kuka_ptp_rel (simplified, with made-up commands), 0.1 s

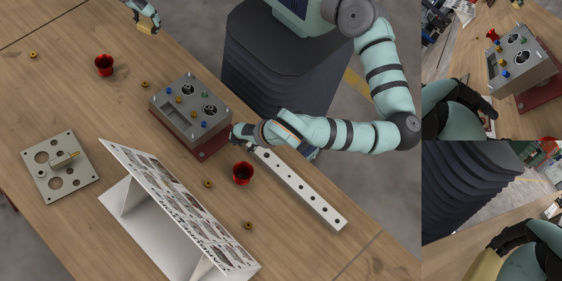R joints 25 79 -26 115 138 -90 -51, 349 -288 864, 0 0 -100, -32 95 0, 48, tips 13 7 104, 18 67 105, 4 67 105. L joints 50 72 -28 107 125 -84 -6, 477 239 969, 0 1 -100, -34 94 1, 17, tips 13 -19 104, 13 -60 106, 5 -37 62. Torso joints 220. Base. Camera 1048 630 2143, -38 -33 -86, -73 68 6

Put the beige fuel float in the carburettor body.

R: PTP_REL {A1 3.19, A2 0.30, A3 -0.43, A4 1.01, A5 1.06, A6 -0.09, A7 3.72}
R: GRIP(32.9)
L: GRIP(17.3)
